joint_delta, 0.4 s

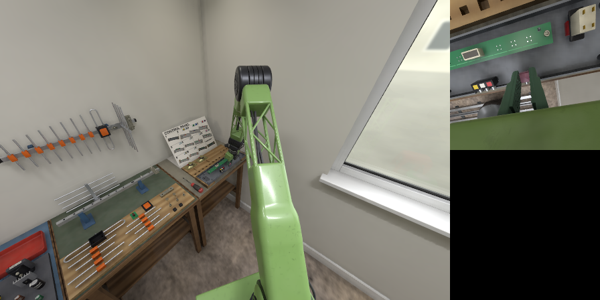R joints 11 46 108 33 19 -75, 873 -109 22, 21 14 -97, 55 -83 0, 17. Torso joints 615. Base. Camera 25 170 760, 79 -23 -56, -28 -96 0

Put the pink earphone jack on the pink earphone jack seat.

R500502501505497495484
